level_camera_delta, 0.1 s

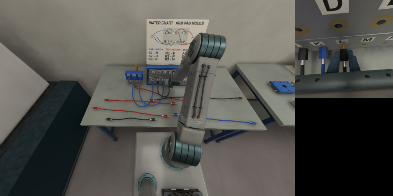R 200 677 637, 1 79 61, 100 1 -2, 19. Base. Head 0 55. Camera 1539, 0 82 57, 100 0 0

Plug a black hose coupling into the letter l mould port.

R501499506500500500481 B500500500 E500500
